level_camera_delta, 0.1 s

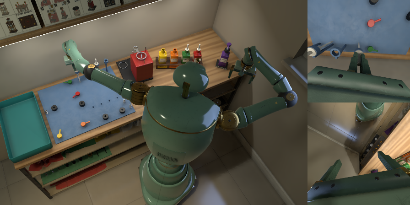R 556 1265 1018, 0 100 0, -95 0 33, 110. L -474 1483 1247, 0 100 0, -95 0 -30, 9. Base. Camera 2451, 3 83 55, 100 -4 0

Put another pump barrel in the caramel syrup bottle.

R500500500 L500495500500500500491 B500500500
